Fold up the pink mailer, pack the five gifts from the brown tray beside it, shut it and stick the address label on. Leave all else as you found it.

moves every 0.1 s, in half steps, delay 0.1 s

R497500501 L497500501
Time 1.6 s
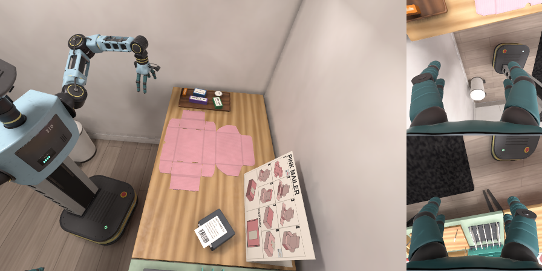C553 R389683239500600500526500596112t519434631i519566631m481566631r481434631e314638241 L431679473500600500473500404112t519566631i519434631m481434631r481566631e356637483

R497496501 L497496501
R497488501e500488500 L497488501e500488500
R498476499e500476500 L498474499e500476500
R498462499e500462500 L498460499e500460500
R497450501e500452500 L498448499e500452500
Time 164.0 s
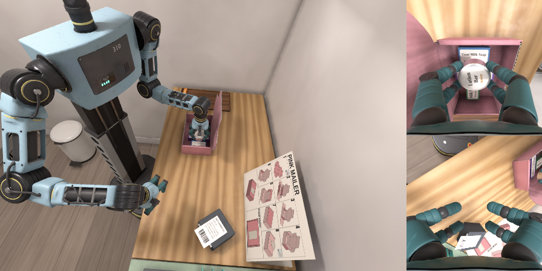C553 R465693318523590538547456577037t519474611i519526611m481526610r481474611e377645307 L507711406500600501400500506038t519527630i519473631m481472631r481528631e441663445

hold
L498500503
hold
hold
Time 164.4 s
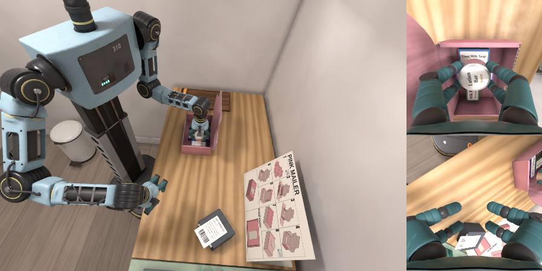C553 R465693319523590537547456577037t519474611i519526611m481526610r481474611e377645307 L507711407500600500400500506038t519527630i519473631m481472631r481528631e441663445

hold
L499500504i501523492m501524492r501476492
hold
Li501523492m501524492r501476492
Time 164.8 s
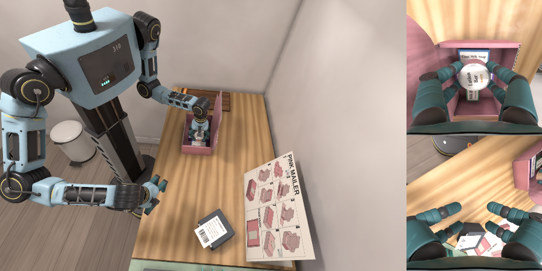C553 R465693319523590538547456577037t519474611i519526611m481526610r481474611e377645307 L507711407500600500400500506038t519527630i519473631m481472631r481528631e441663445

Li501523492m501523492r501476492
Li501523492m501523492r501476492
Li501523492m501523492r501476492
L499502502i501523492m501523492r501476492
L499524502i501523493m501523492r501476492
L499548502i501523493m501523492r501476492
L499566502i501523493m501523492r501476492
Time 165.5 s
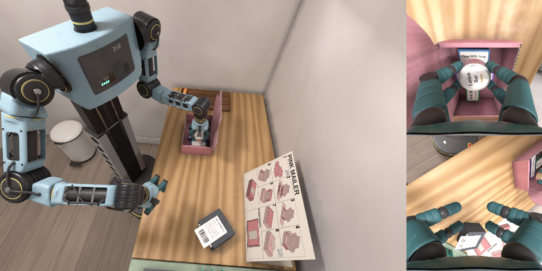C553 R465693319523590538547456577037t519474611i519526611m481526610r481474611e377645307 L507712407500600500400500506038t519527630i519473631m481473631r481528631e441663445

L499572502i502523493m502523492r502476492
L498562503i502523492m502523492r502476492
L498550503i502523492m502523492r502476492
L498528503t499486496i502523493m502523492r502476492
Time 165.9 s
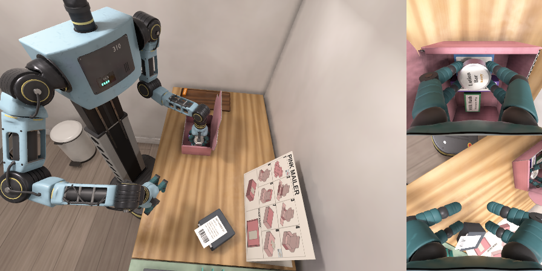C553 R465693319523590537547456577037t519474611i519526611m481526610r481474611e377645307 L507723407500600501400500506038t520527630i519473631m481473631r481528631e441663446

Li502523493m502523492r502476492
L499502502i502523493m502523492r502476492
L499500502i502523493m502523492r502476492
Li502523493m502523492r502476492
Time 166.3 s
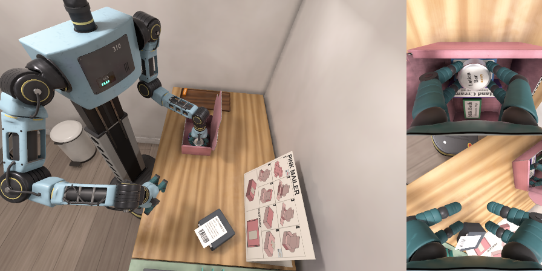C553 R465693319523590538547456577037t519474611i519526611m481526610r481474611e377645307 L507727407500600500400500506038t519527630i519473631m481472631r481528631e441663446

Li502523493m502523492r502476492
Lt499493498i501512497m501512497r501487497
Lt500501500i500501500m500501500r500501500
L499498502t500502500i500498500m500498500r500502500
Lt500504500i500496500m500496500r500504500
Lt500505500i500493500m500494500r500505500
Lt499506501i500493500m500494500r500506500
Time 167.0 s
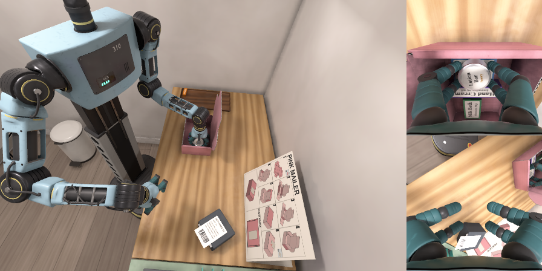C553 R465693319523590538547456577037t519474611i519526611m481526610r481474611e377645307 L507727407500600500400500506046t520531630i519469631m481468631r481532631e441663446

Lt499504501i500495500m500496500r500503500
Li500498500
L499486502
L499464502
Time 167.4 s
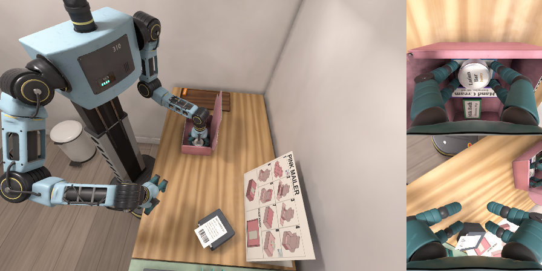C553 R465693319523590538547456577037t519474611i519526611m481526610r481474611e377645307 L507727407500600500400500506054t519535631i519465631m481465631r481536631e441663446

L498432513
L495400533
L485402572500502500500
L473434617
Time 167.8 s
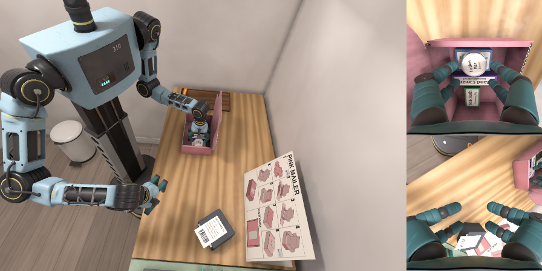C553 R465693319523590538547456577037t519474611i519526611m481526610r481474611e377645307 L506715409501600500400501506054t519535631i519465631m481465631r481536631e440663447

L466472653
L464494674502504501500
L462500680
L464502681502504501500
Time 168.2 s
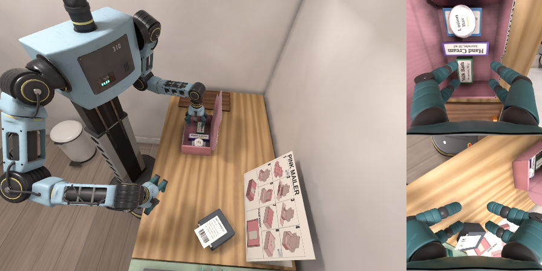C553 R465693319523590538547456577037t519474611i519526611m481526610r481474611e377645307 L501709433501600499400501508054t519535631i519465631m481465631r481536631e431662458

L462502680
L463502678502504501500e444460568
L462502680
L461502679
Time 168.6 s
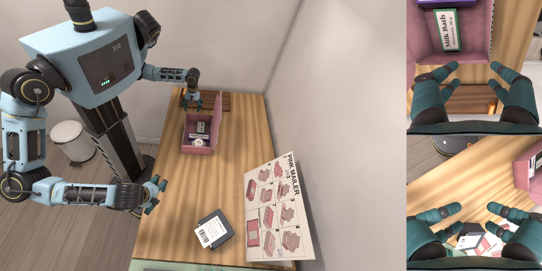C553 R465693319523590538547456577037t519474611i519526611m481526610r481474611e377645307 L495710462500600499400500510054t519535631i519465631m481465631r481536631e420656472

L461502679503502499500
L462500677503504499500
L463500678
L462500677
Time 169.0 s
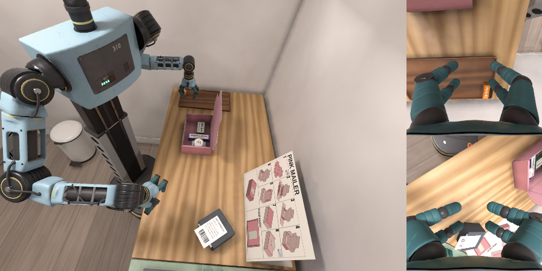C553 R465693319523590538547456577037t519474611i519526611m481526610r481474611e377645307 L488710495500600499401500512054t519535631i519465631m481465631r481536631e413647484

L464516667503502499500
L468544643
L478554604503502499500
L487542559
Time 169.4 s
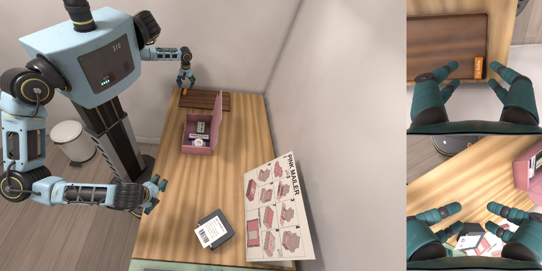C553 R465693319523590537547456577037t519474611i519526611m481526610r481474611e377645307 L483714518500600499401500513054t519535631i519465631m481465631r481536631e413644490

hold
L497506505
hold
L498500499500500500500
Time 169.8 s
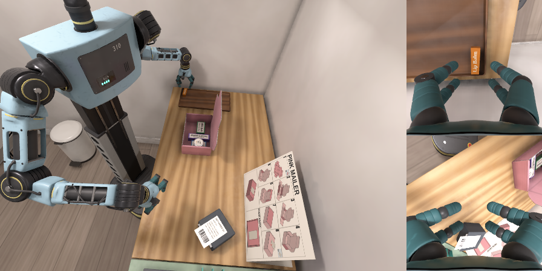C553 R465693319523590537547456577037t519474611i519526611m481526610r481474611e377645307 L482718523500600500401500513054t519535631i519465631m481465631r481536631e415644492

hold
hold
L500512500t500494500i500506500m500506500r500494500
L501524498t500498500i500502500m500502500r500498500
L501532498t500493499i500511499m500511499r500489499
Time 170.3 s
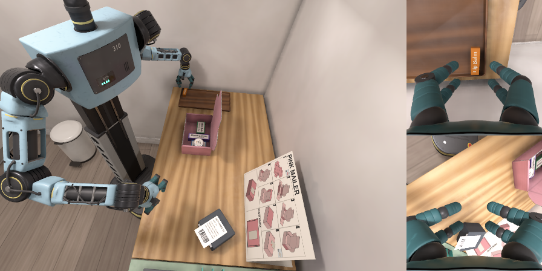C553 R465693319523590537547456577037t519474611i519526611m481526610r481474611e377645307 L482719523500600500401500513048t519532631i519468631m481467631r481533631e415644492

L501536498t500495500i500505500m500505500r500495500
L498544499t500495500i500505500r500495500
L498552499t500496501i500504501m500504501r500496501
L500548500t500496499i500507499m500507499r500493499
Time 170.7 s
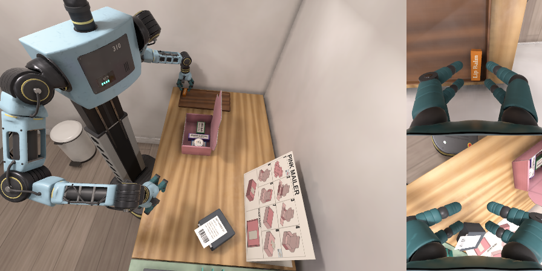C553 R465693319523590537547456577037t519474611i519526611m481526610r481474611e377645307 L482725523500600500401500513038t519527631i519473631m481472631r481527631e417645491

L500538500t500489497i500517496m500517496r500483496
L503526499t500497499i500504499m500503499r500496499
L506516499t500502501i500496501m500497501r500503501
L508512498m500492502r500508502
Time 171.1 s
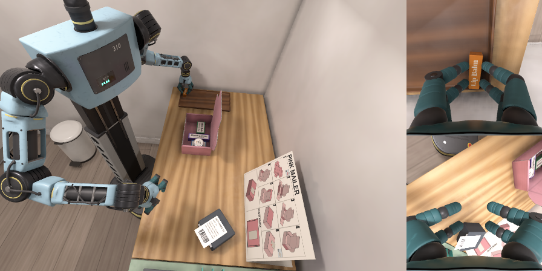C553 R465693319523590537547456577037t519474611i519526611m481526610r481474611e377645307 L482732523500600500401500513022t519520630i519483629m481481629r481518629e419647490

L511510498
Lm500498501r500503501
L503504499r500501500
hold
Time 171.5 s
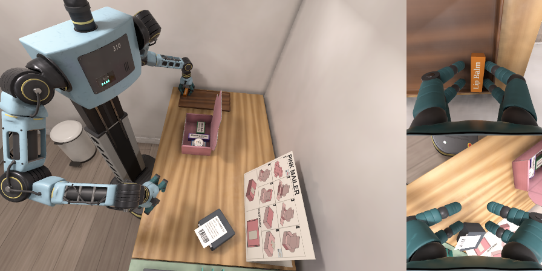C553 R465693319523590537547456577037t519474611i519526611m481526610r481474611e377645307 L484733522500600500401500513032t519524631i519476631m481475631r481525631e421648490

hold
hold
Lt500495500i500505500m500506500r500495500
hold
L497498501t500495500i500505500m500506500
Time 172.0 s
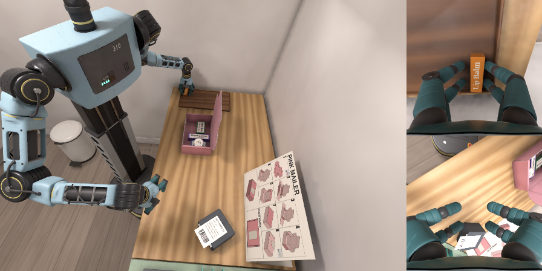C553 R465693319523590537547456577037t519474611i519526611m481526610r481474611e377645307 L484733522500600500401500513028t519522631i519478631m481478631r481523631e421648490

Lt500495500i500505500m500506500r500496500
Lt500495500i500505500m500506500r500496500
L500500500t500495500i500505500m500506500r500496500
Lt500497499i500504499m500505498r500496499
